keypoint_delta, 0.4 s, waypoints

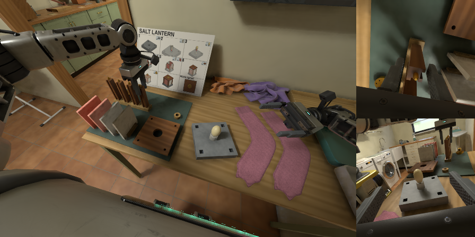R 326 325 253, -100 1 -4, -4 0 100, 110. L -163 332 426, 0 100 0, -34 0 -94, 40. Base. Head 14 52. Camera 467, 0 79 62, 100 0 0

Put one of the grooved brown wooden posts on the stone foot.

R500498500499502499499503499 L498518502500500500500500500 B500500500
